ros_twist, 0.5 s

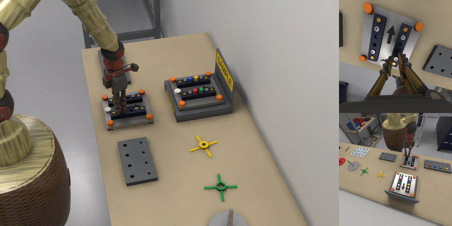R 419 264 65, 0 0 -100, 34 -94 0, 18. Base. Camera 308 -1055 1298, 17 70 -69, 97 -23 0

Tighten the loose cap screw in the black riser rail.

twist: {linear: {x: 0.001, y: 0.000, z: 0.000}, angular: {x: -0.01, y: 0.00, z: 0.01}}
gripper: {position: 0.000}
cmd_vel: {linear: {x: 0.000, y: 0.000}, angular: {z: 0.000}}
